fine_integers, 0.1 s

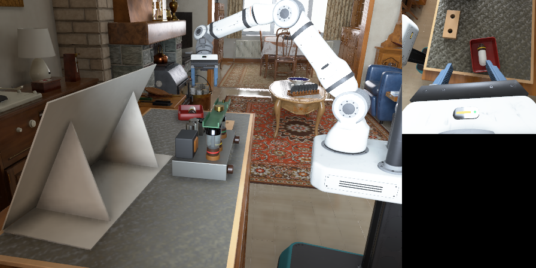R 619 -14 1064, -20 56 -80, 94 34 0, 80. Camera 201 1258 1333, 30 -89 -34, -95 -32 0
61886,-1442,106392,-14825,-21072,-4866,7966

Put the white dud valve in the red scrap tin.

61211,-2189,107478,-14920,-21203,-4748,7966
